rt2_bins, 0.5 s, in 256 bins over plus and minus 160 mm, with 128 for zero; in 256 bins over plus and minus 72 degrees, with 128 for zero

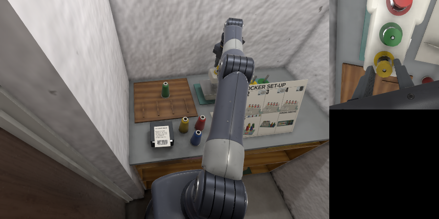R 695 -254 225, 0 0 -100, -87 -49 0, 37. Base. Head -7 54. Camera 15 143 818, 58 -7 -81, -13 -99 0

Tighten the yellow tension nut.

0 129 128 128 128 127 106 223 128 128 128 128 128
